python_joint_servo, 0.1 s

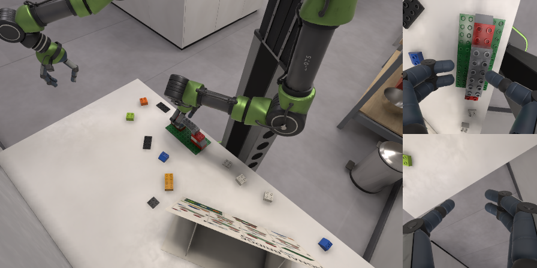R joints 0 51 24 -1 -116 -1, 646 -227 963, -1 0 -100, 100 1 -1, 46, tips 0 -33 146, 12 31 146, -12 31 146. L joints -43 -16 101 36 -96 70, 233 -3 856, 6 -3 -100, -88 -47 -4, 41, tips 0 30 129, 12 -29 130, -12 -29 130. Torso joints 776. Base. Camera 464 594 1629, -28 -53 -80, -94 34 11
right.servo_j([0.007, 0.891, 0.419, -0.014, -2.017, -0.016])
right.gripper.move(0.046)
right.move_thumb(0.000, -0.033, 0.146)
right.move_index(0.012, 0.031, 0.146)
right.move_middle(-0.012, 0.031, 0.146)
left.servo_j([-0.747, -0.278, 1.771, 0.634, -1.667, 1.224])
left.gripper.move(0.041)
left.move_thumb(0.000, 0.030, 0.129)
left.move_index(0.012, -0.029, 0.130)
left.move_middle(-0.012, -0.029, 0.130)
torso.move(0.776)
base.move(0.000, 0.000, 0.000)

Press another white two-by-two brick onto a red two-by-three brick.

right.servo_j([0.007, 0.892, 0.417, -0.015, -2.016, -0.016])
right.move_thumb(0.000, -0.033, 0.145)
right.move_index(0.012, 0.030, 0.146)
right.move_middle(-0.012, 0.030, 0.146)
left.servo_j([-0.603, -0.272, 1.871, 0.588, -1.732, 1.098])
left.gripper.move(0.045)
left.move_thumb(0.000, 0.031, 0.129)
left.move_index(0.012, -0.030, 0.130)
left.move_middle(-0.012, -0.030, 0.130)
